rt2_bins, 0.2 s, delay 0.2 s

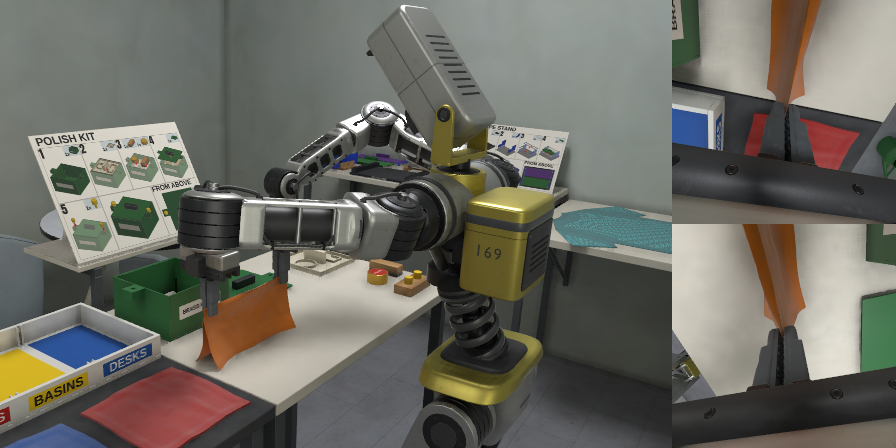R 398 69 114, 0 0 -100, 100 0 0, 4. L 394 285 113, -1 0 -100, -100 0 1, 2. Base. Camera -426 1092 610, 54 -80 -27, -82 -57 4

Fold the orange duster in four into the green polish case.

0 134 128 133 128 128 128 241 133 128 132 128 128 128 255 128 128 128
